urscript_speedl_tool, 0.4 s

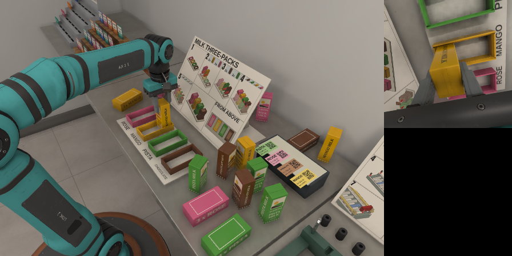R -107 589 820, 0 100 -1, -83 0 -56, 38. Base. Camera 694, 0 64 77, 100 0 0

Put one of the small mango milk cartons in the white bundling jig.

speedl(in_tool([0.001, -0.002, 0.002, 0.01, -0.01, 0.00]), a=5)
rq_move(107)
set_base([0.000, 0.000, 0.000])
